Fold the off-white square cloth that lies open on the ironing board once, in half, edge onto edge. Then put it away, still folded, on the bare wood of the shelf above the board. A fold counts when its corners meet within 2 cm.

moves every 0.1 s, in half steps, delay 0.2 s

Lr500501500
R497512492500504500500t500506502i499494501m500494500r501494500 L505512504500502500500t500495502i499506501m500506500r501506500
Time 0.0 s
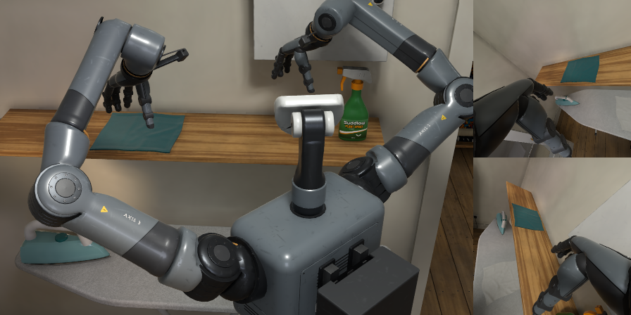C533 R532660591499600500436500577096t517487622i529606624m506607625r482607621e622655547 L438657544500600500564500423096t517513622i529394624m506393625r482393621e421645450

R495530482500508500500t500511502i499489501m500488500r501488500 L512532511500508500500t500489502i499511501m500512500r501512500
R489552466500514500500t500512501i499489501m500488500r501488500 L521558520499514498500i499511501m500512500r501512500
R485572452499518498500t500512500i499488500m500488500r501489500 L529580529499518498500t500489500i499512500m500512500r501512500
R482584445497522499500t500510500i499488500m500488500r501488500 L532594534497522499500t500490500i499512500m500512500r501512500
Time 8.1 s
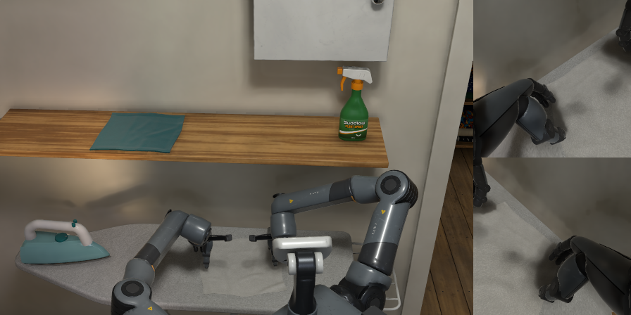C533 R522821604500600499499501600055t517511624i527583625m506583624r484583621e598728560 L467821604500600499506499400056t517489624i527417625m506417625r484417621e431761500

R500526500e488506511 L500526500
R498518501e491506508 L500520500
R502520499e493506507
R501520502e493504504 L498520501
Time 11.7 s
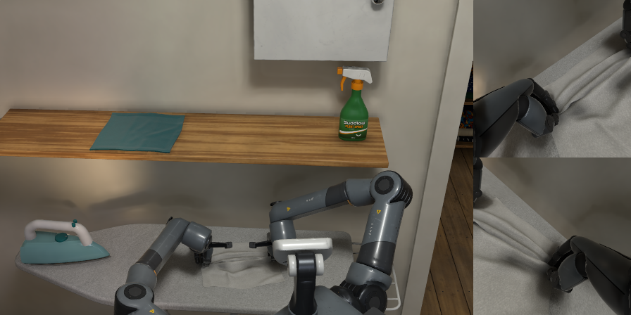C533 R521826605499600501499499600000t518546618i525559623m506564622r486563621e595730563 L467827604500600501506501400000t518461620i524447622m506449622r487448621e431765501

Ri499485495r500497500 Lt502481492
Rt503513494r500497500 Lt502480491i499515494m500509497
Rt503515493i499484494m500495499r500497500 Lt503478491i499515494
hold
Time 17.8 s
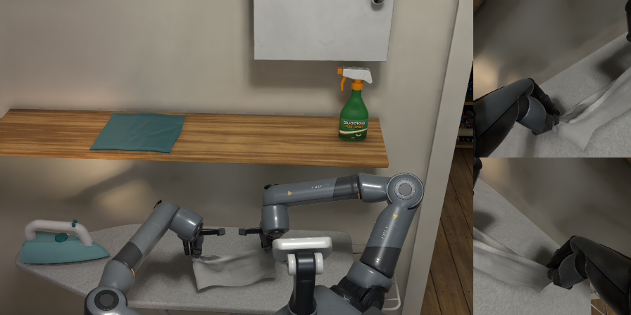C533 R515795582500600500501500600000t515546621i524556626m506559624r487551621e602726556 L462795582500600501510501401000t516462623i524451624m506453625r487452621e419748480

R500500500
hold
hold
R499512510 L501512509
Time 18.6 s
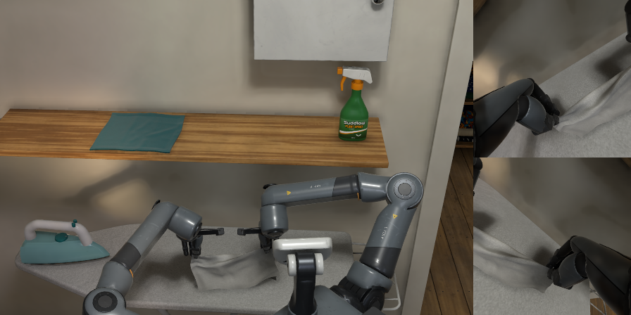C533 R514796582500600499501501600000t515546621i524556626m506559624r487551621e601725556 L462796582500600500510500401000t516462623i524451624m506453625r487452621e419748480

R502544561 L499546560503498501500
R504540567503500501500 L501540567
R503536573 L503536573504500499500
R502532575503500501500e480512521 L502534575
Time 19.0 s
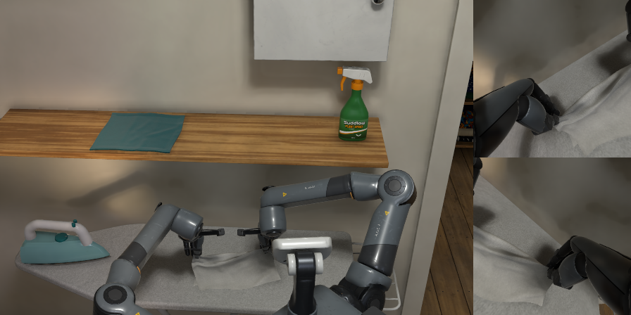C533 R514806594500600499501501600000t515546621i524556626m506559624r487551621e597725558 L461806593500600500511500401000t516462623i524451624m506453625r487452621e424754490

R504532574504500499500e483522526 L501534574506500501500
R503534570e484524527 L501534569
R502534564e483524526 L502534564
R502532549503500501500e483518521 L500532550
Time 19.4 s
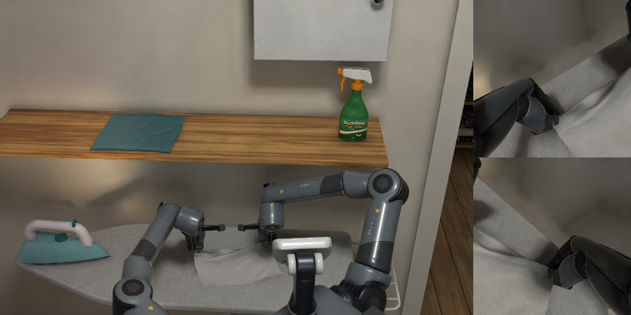C533 R514814610501600501501499600000t515546621i524556626m506559624r487551621e593728563 L461814609500600502511502401000t516462623i524451624m506453625r487452621e432761501

R500530536e481510515 L500532536503500501500
R499522524 L499524524
R500516514 L500518514
R500508507 L500510507
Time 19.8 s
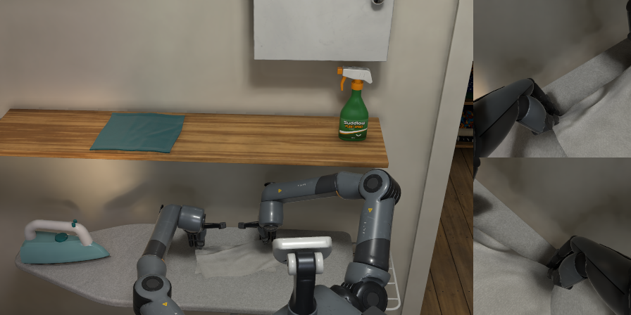C533 R514821621501600501501499600000t515546621i524556625m506559624r487551621e588731567 L461821620500600502510502401000t516462623i524451624m506453625r487452621e442767509

hold
hold
L500498500
hold
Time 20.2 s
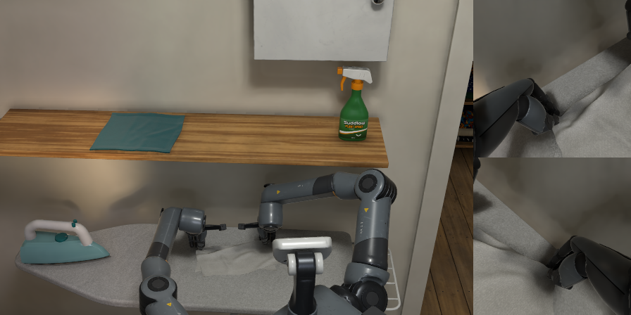C533 R514824623500600502501498600000t515546621i524556625m506559624r487551621e587732568 L461824622500600503511503401000t516462623i524451624m506453625r487452621e444769511

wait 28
Rt504515493i499486494m500495497r500503500 Lt503479491i499510495m500503496r500496500
Rt503497499i500500498m500503499r499508500 Lt501496498i500496500m500489501r499487501
Rt502482502i501514500m500510500r498518501 Lt501511501i502483500m500482500r498482501
Rt502478503i501514500m500511501r499514500 Lt500516501i502482500r498481501
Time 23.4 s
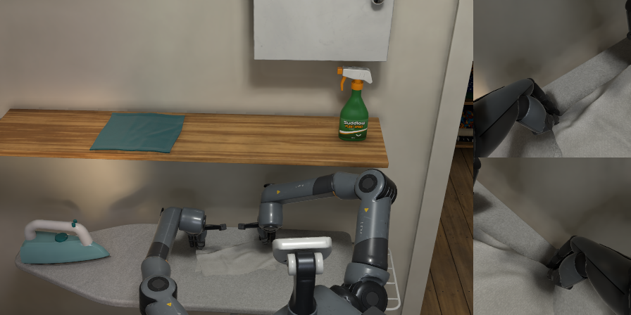C533 R514824623500600502501498600000t515545621i524556625m506559624r487552621e587732568 L461824622500600503511503401000t516462622i524449625m506451624r487450621e444769511

Rt501480503i501514500 Lt500517502i502484500m500488499r499489499
Rt500491501i500505500r500505499 Lt500508501m500492500
Lm500495500
hold
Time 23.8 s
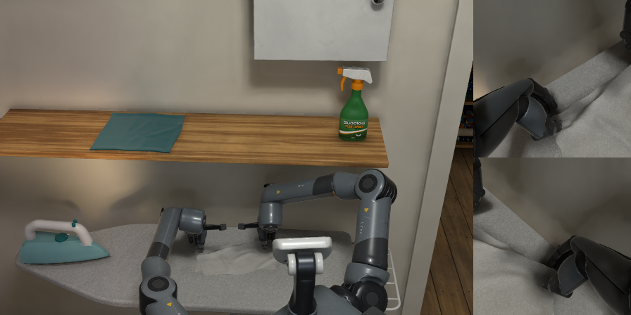C533 R514824623500600502501498600029t517524624i526570625m506570625r486567621e587732568 L461824622500600503511503401027t517476623i526431625m506433624r485431622e444769511

hold
hold
R500494500 L500494500
R500488500 L500488500
R502480499 L500478500
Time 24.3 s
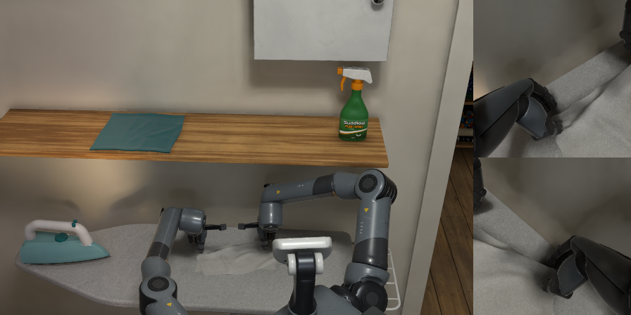C533 R514823623500600502501498600031t517523624i526570625m506570625r485570621e587732568 L461824622500600503511503401031t517477624i526430625m506430624r485430621e444769511

R502474499 L500472500
R501470497 L501468497
R500470493 L500468493
R506472472503494501500 L502470474502500499500
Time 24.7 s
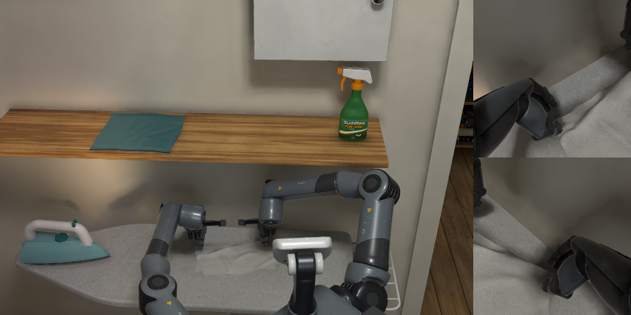C533 R514819623500600502501498600031t517523624i526570625m506570625r485570621e589731567 L461819623500600503511503401031t517477624i526430625m506430624r485430621e444767511

R512472449506484501500 L505470453504502499500
R516474430506478501500 L509472434506504501500i500501500
R518480423507476500500 L511476426506504501500
R515486432507480500500 L508484437504504499500
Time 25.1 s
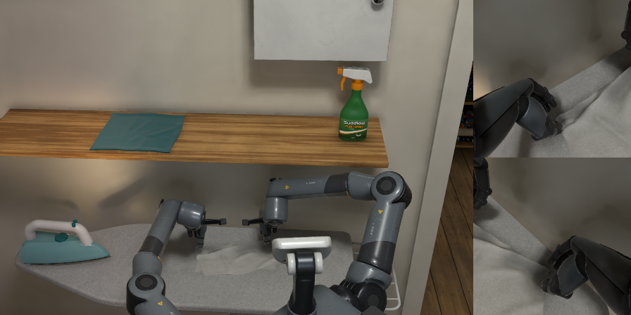C533 R516812616499600505493495600031t517523624i526570625m506570625r485570621e597732564 L462813616500600506510506401031t517477624i526429625m506430624r485430621e438763506

R510490450504484499500 L506490455
R505496475 L502496474500502500500
R502500492
hold
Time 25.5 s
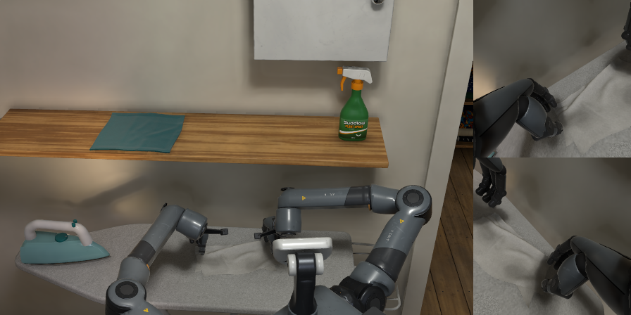C533 R520809604498600510480490597031t517523624i526570625m506570625r485570621e612742562 L464809604500600509507509401031t517477624i526430625m506430624r485430621e428758496

hold
R499504498503492501500 L512502497502500499500
R498508494505482504500 L527506494504500499500
R497512492509474506500 L544512490508502502500
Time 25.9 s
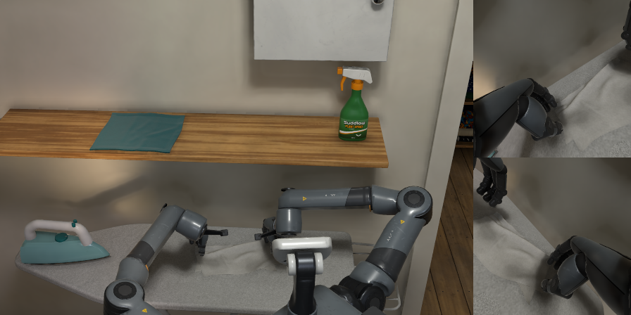C533 R520809603498600509479490597031t517523624i526570625m506570625r485570621e612742562 L464809603500600509507509401031t517477624i526430625m506430624r485430621e427757495

R496514491512470507500 L559516487511502502500
R495516489514466507500e542576484 L562516485513502501500
R494516487514464507500 L560516486512502499500
R497516488514464507500 L559516484510502501500
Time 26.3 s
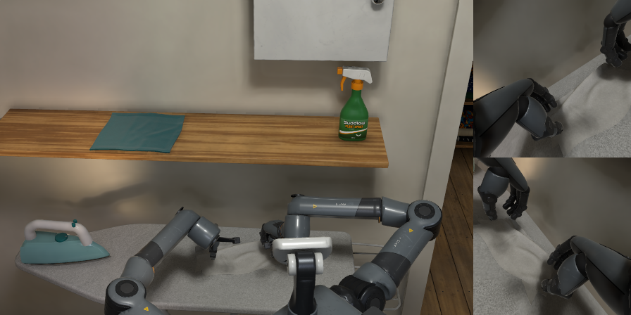C533 R519812602492598516461482590031t517523624i526570625m506570625r485570621e620754561 L475812602499599516506516401031t517477624i526430625m506430624r485430621e428756496

R498518489513466506500 L558518486510502501500
R497524492511474505500 L547524488510502501500
R497530495508482504500 L532530493507502500500
R497536495504490502500 L515536497
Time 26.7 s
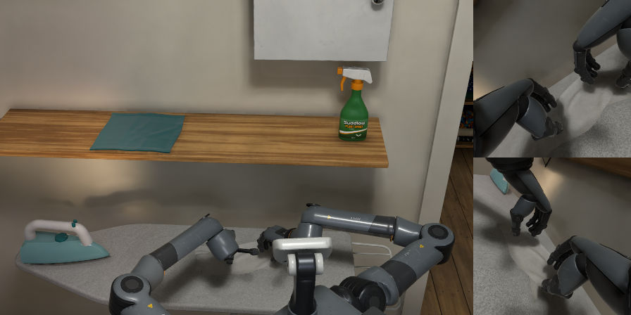C533 R518816600483596522440472575031t517523624i526570625m506570625r485570621e628769555 L487816599499597524504524403031t517477624i526430625m506430624r485430621e430755498

R498538497 L506538498
R500530500 L500532500
R500520500 L500522500
R500512500
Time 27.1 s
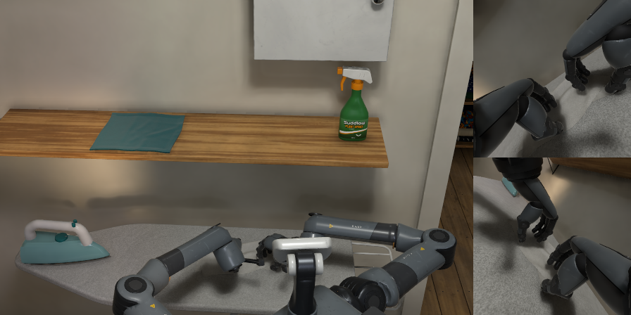C533 R518823600480595524436469570031t517523624i526570625m506570625r485570621e630772553 L490823598499597526504526403031t517477624i526430625m506430624r485430621e432758500

hold
L499508503
R501510504498500501500
hold
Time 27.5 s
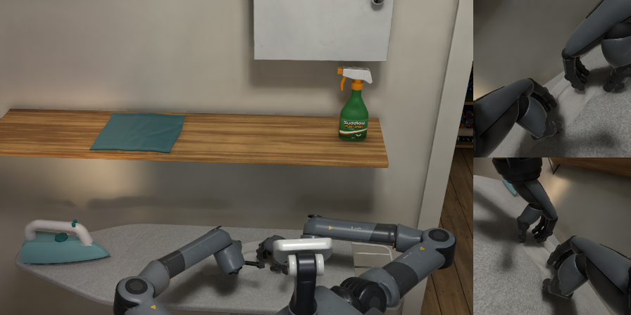C533 R518824599480595524436469570029t516525623i526570625m506570625r485570621e630772554 L491824598499597526503526404029t516475623i526430625m506430624r485430621e432760501

Rt502497501 Lt501503500
hold
L496508501500504500500
Rt502496501 L491508501500510500500t501503501
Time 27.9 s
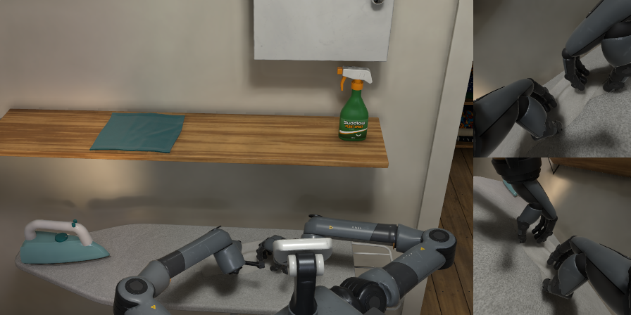C533 R518824599479595523436469570028t516525623i526570625m506570625r485570621e630772553 L491824598499597526503526404029t516475623i526430625m506430624r485430621e432760500

L486506500500516500500
L482506498500520500500t499504501
L479508497500520500500t498505501
Rt502495502 L479508497500520500500
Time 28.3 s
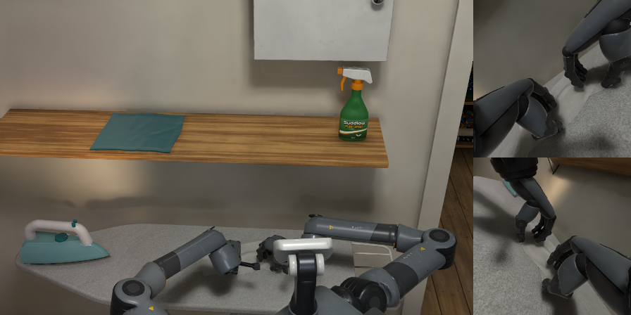C533 R518824599479595523436469570029t517525623i526570625m506570625r485570621e630772553 L489824598502596526495526404028t519475623i526430625m506430624r485430621e430760499

L483508499498518501500t497506501
L484508501498514501500
Rt502494501 Lt496507501
L491508501500502500500
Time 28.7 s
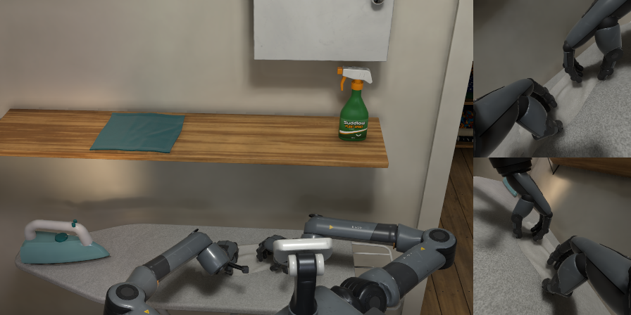C533 R518824599479595523436469570029t517525624i526570625m506570625r485570621e630772553 L487824597505597526482526405028t519475623i526430625m506430624r485430621e427760495

L494508502t496507501
hold
Lt497507501
Rt502493500 L493508500t497508501
L491508497500504500500
L488504493500506500500
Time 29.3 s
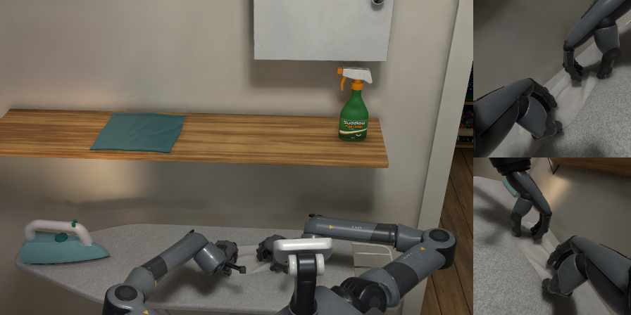C533 R518823599479595523436469570029t517525624i526570625m506570625r485570621e630772553 L486824597506596526480526406029t517475624i526430625m506430624r485430621e426760495

L488492493
L486482497
R500512500t502494501 L476474499500494500500t500501500
L460478501500484500500t502496499
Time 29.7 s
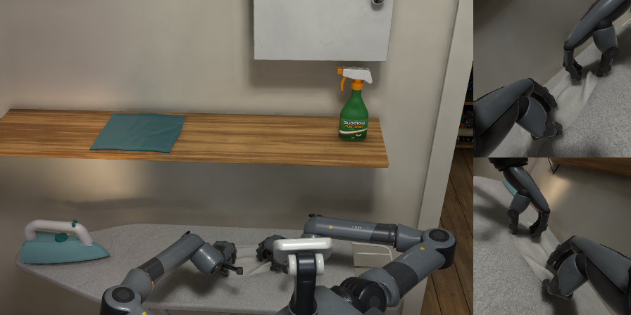C533 R518824599479595523436469570030t517524623i526570625m506570625r485570621e630772553 L485824595506597525478526406034t515480624i526430625m506430624r485430621e425759493

L441488501500474500500t502494499
Rt502494502 L432498502500470500500
L437506503500472500500
L452514503498478501500
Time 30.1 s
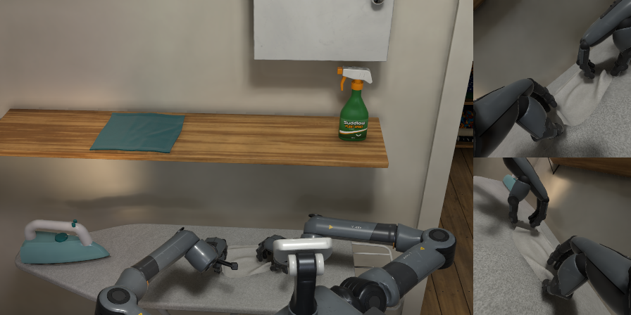C533 R518824599479595523436469570030t517524623i526570625m506570625r485570621e630772554 L476819595504596526488526404033t516479624i526430625m506430624r485430621e423756489

L473522503498488501500
Rt502493501 L491526501
L498524501
L499518503e503502505
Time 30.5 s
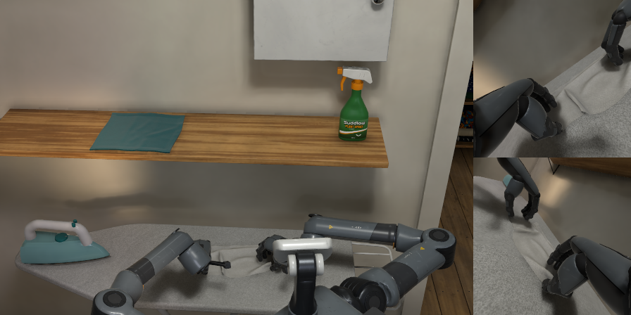C533 R518824599479595523436469570029t516524624i526570625m506570625r485570621e630772554 L466822595499597526503526404031t516477624i526430625m506430624r485430621e421757487

Rt503493501 L499510503
hold
Lt501500500
Rt503492501
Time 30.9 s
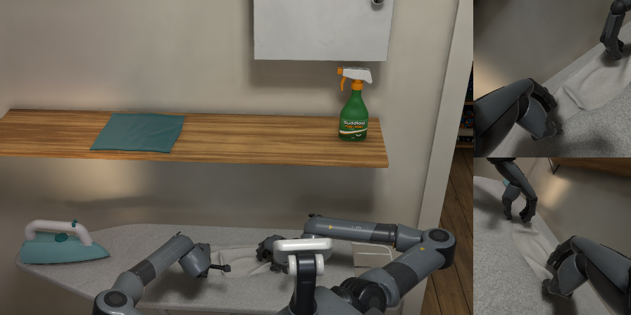C533 R518824599479595523436469570029t516524624i526570625m506570625r485570621e630772554 L466824595499597526504526404030t516476623i526430625m506430624r485430621e421757488

L498508504
L494508506500504500500
L491508508500506500500t501501501
L486508512500510500500
L483510514500512500500
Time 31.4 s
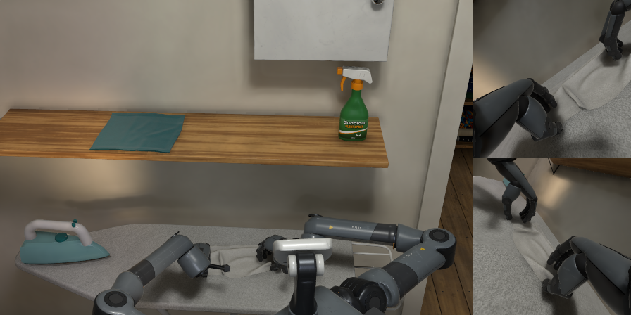C533 R518824599479595523436469570029t517524623i526570625m506570625r485570621e630772554 L466824595500597526502526403030t517476623i526430625m506430624r485430621e421757488

L480510513500514500500
L478510514500514500500t498501500
L479510516500516500500t497502500
Rt503491502 L482508517500514500500e496516498
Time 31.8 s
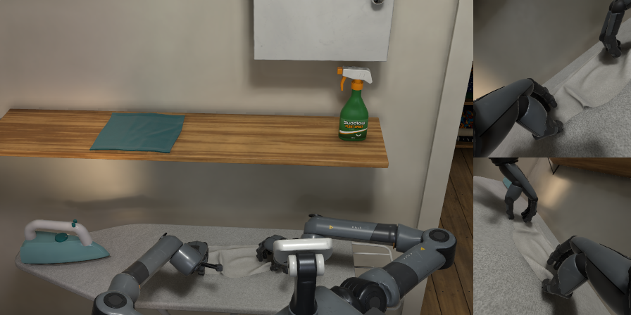C533 R518824599479595523436469570029t517524623i526570625m506570625r485570621e630772554 L463824597502597526493526404029t519475624i526430625m506430624r485430621e421758487

L486508514502512499500t497503500e497516499
L489508512502508499500t497503500
hold
Rt503491501 L495508503501502502500
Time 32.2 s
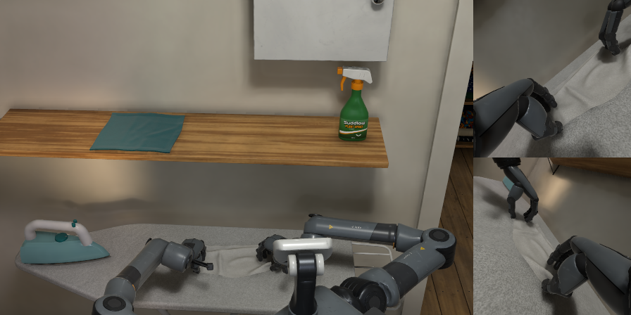C533 R518823599479595523436469570030t517524624i526570625m506570625r485570621e630772554 L461824600505597525485526405030t517476624i526430625m506430624r485430621e420761487

hold
hold
R501504502 L497500502
R501494502 L497488502
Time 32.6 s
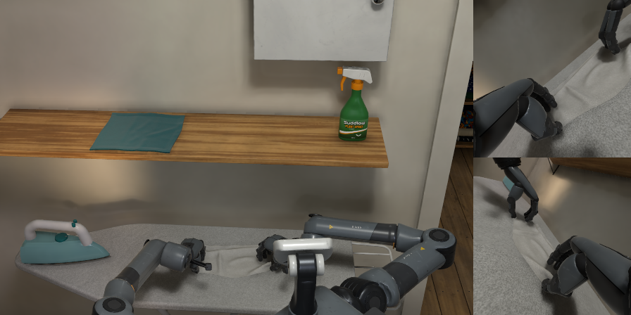C533 R518823599479595523436469570030t517524624i526570625m506570625r485570621e630772554 L460824600505597526483526405030t517476623i526430625m506430624r485430621e420762487

R501478502t501492500 L498474504
R501466502500502500500 L501462502500500500500t501500500
R500466507497510499500t498504499 L502464506497498499500t501499500
R498474516493518497500t498507499 L503472515494494499500
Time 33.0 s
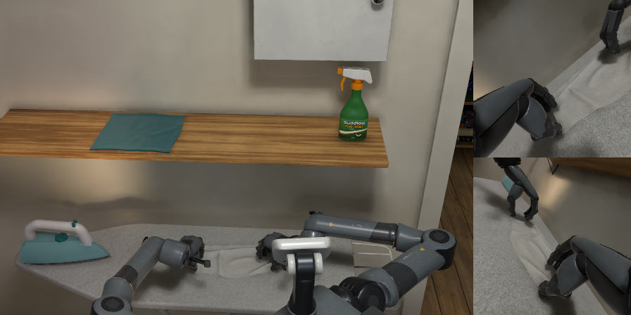C533 R517820600479595523436469570037t519516625i526570625m506570625r485570621e630772553 L460821601504597525483526405032t515478624i526430625m506430624r485430621e420761486

R497484524489524495500 L502486525491490501500t501499500
R497492528488530496500t499504500 L504492528488490501500t501499500
R498494530488532496500 L504494528488490501500
R498494530487532494500 L504492528489488502500
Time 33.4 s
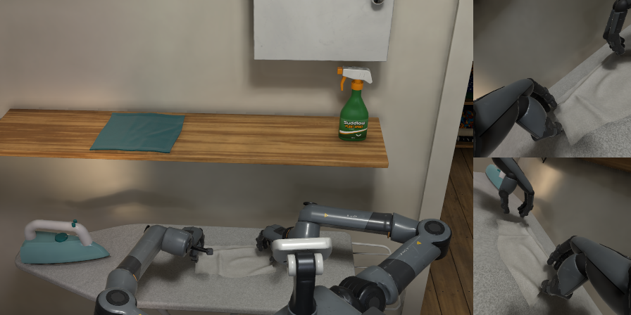C533 R517816603485597520446475581032t517522624i526570625m506570625r485570621e627767557 L460816604503598521488521403031t516477624i526430625m506430624r485430621e422758489

R499492532487534494500 L504494528489488502500
R499492532489534495500 L504496528488488501500
R499494532489532495500 L503494529488488501500
R501494531487532494500e440446507 L504494528489490502500
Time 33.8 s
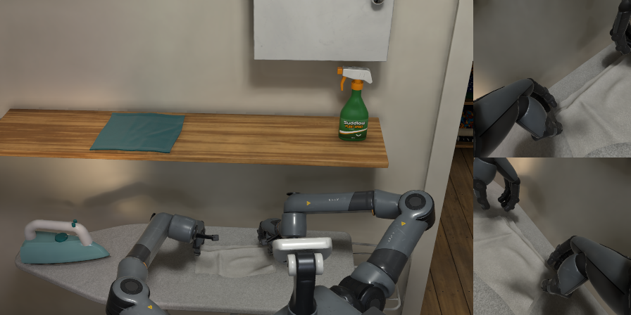C533 R517814610492599513468485593030t517523624i526570625m506570625r485570621e614746562 L461815610502599512496512401030t517477624i526430625m506430624r485430621e429757497

R501494531487532494500 L506494530491490501500
R500494529488532496500 L506496530491488501500
R499494524491526497500 L504496524491490501500
R499496517493518497500 L503496515494494502500
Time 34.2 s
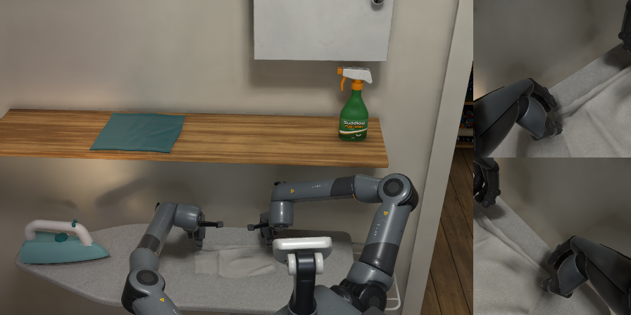C533 R516813616498600505490495599030t517523624i526570625m506570625r485570621e600732563 L462813616501600504505504400030t517477624i526430625m506430624r485430621e437757505

R498498508
R499498503500502500500 L501498502500500500500
hold
hold
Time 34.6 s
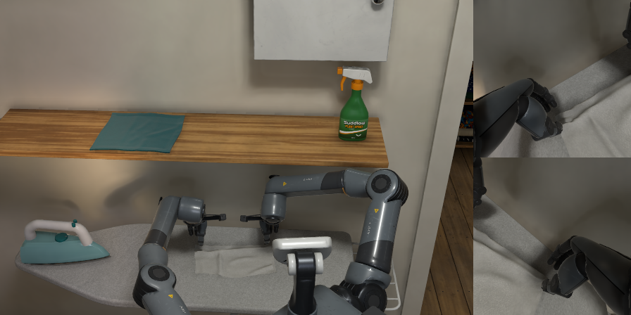C533 R516813618500600500501500600030t517523624i526570625m506570625r485570621e593729564 L462813619500600500509500400030t517477624i526430625m506430624r485430621e443758509

R500508500t500498500i500502500m500502500r500502500 L500508500t500503500i500497500m500498500r500497500
R501514502t500493500i501507500m500508500r499508500 L498516501t500508500i501491500m500492500r499491500
R501522502t500492500i501508500m500509500r499509500 L497524502t500508500i501491500m500492500
R499526503 L497528502t500506500m500494500
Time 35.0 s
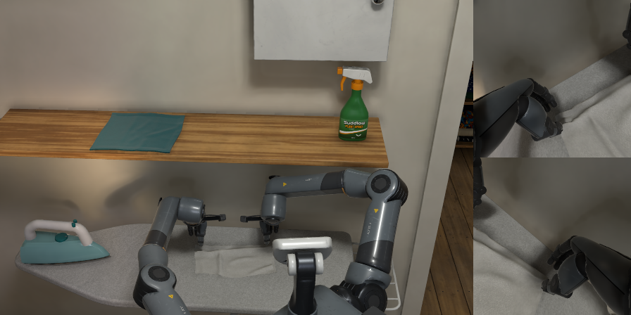C533 R516814619500600500502500600032t517522624i526571625m506571625r485571621e593729564 L462814619500600500508500400033t517478624i526429625m506429624r485428621e443758509

R501528502e491508508 L497528502
R501526502498500501500e495512511 L498526501
R501526502e495512511 L500526500
R500524500500500500500e494510509 L500526500
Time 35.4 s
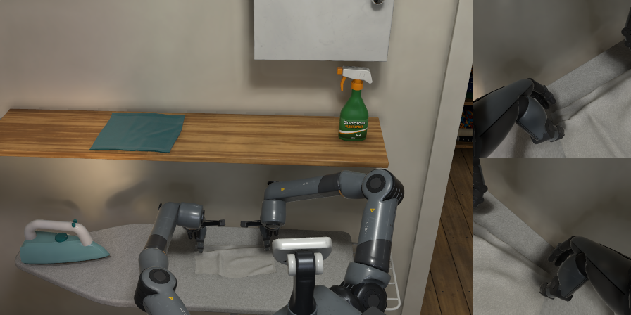C533 R516820619500600500501500600047t517515624i526579625m506579625r485579621e591730565 L461819620500600500508500400047t517485624i526421625m506421625r485421621e444761510

R500524500e491508508 L500526500
R500524500 L500524500
R500520500 L500520500
R500514500 L500514500
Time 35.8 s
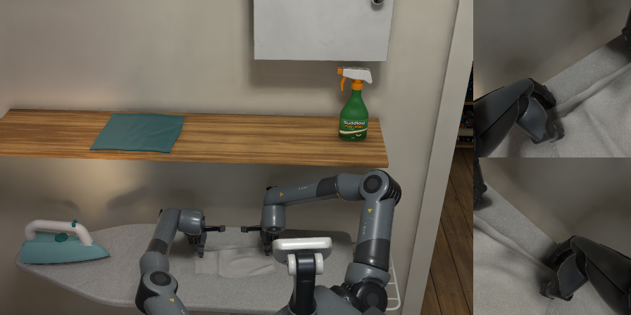C533 R516825619500600500501500600047t517515624i526579625m506579625r484579621e589732567 L461825620500600500508500400048t517485624i526421625m506421625r485421621e444764510

L500514500
Rt501498500
hold
Lt501502500
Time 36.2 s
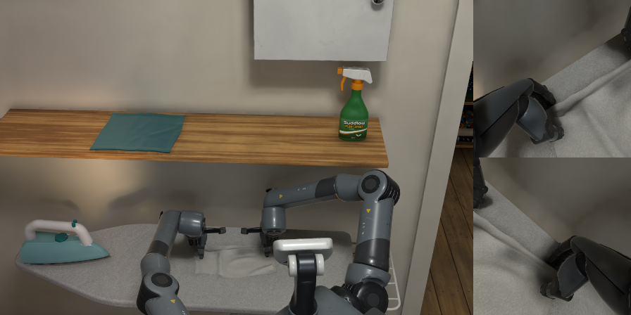C533 R516826619500600500501500600046t516516624i526579625m506579625r484579621e588732568 L462826620500600500508500400047t516485623i526421625m506421624r485421621e444765510

Rt501503500i500497500m500497500r500498500 Lt501496500i500503500m500502500r500503500
Rt501504501i499494500m500495500r500495500 Lt501494500i500505500m500505500r500505500
Rm500495500 Lt501495500
Rt501504500i499494500m500495500r500495500 Lt501495500i500505500m500505500r500505500
Rt501505500i499494500m500495500r500496500 Lt501495500i500505500m500505500r500505500
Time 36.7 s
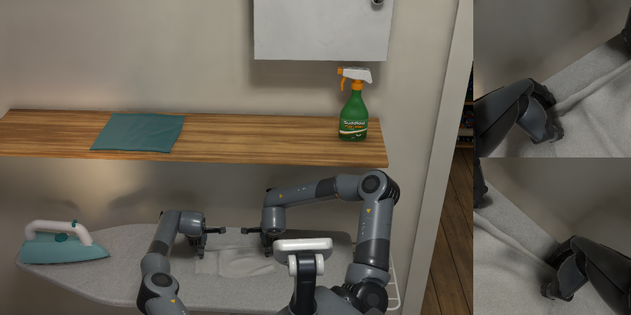C533 R516826619500600499501501600044t516516623i526576625m506577625r485578621e588732568 L462826620500600500508500400045t516484623i526423625m506423624r485423621e444765510

Ri499494500m500495500r500496500 Lt501499500i500505500r500505500
Rt501505500i499493500m500495500r500496500 Lt501500500i499505500m500505500r500505500
Rt501506500i499493500m500495500r500496500 Li499505500m500505500r500505500
Rt501502500i499493500m500495500r500496500 Li499506500r500505500
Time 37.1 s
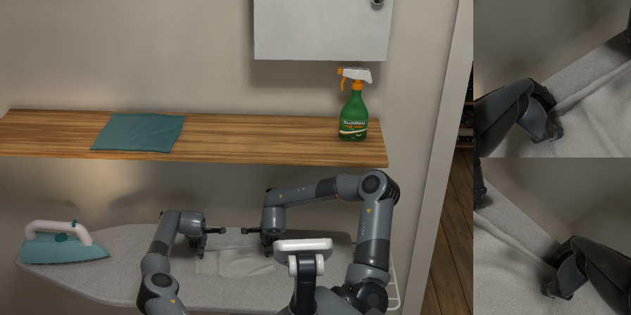C533 R516826619500600499501501600035t516518624i525568625m506571625r485572621e588732568 L462826619500600500508500400039t516484624i526428625m506429624r485430621e444765510

Ri499493500m500494500r500496500 Li499506500m500505500r500505500
Ri499493500m500494500r500496500 Li499507499m500505500r500505500
Ri499493500m500494500r500496500 Li499508499m500505500r500505500
Ri499492499m500494500r500496500 Li499508499m500505500r500505500
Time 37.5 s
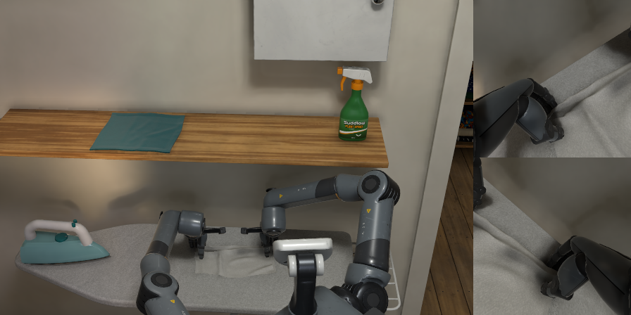C533 R516826619500600499501501600029t516517624i525560625m506564625r486567621e588732568 L462826620500600501508501400036t516485624i525431625m506435624r486436621e444765510

Ri499491499m500494500r500496500 L498514501i500505500m500505500r500505500
Ri499492498m500494499r500496500 L498514501498502501500i500505500m500505500r500505500
Rm500494500r500496500 Li500505500m500505500r500505500
Rm500495500r500496500 Li499506500m500505500r500505500
